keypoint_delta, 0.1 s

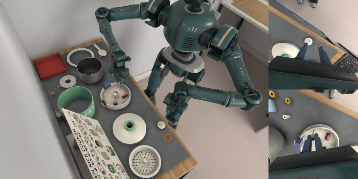R -47 957 794, 0 100 0, 90 0 -43, 12. L 243 903 537, 0 100 0, 76 0 -65, 40. Base. Camera 1046, 4 79 61, 100 -5 0

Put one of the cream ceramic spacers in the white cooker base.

R500503499511500495489500506 L500500500500500500500500500
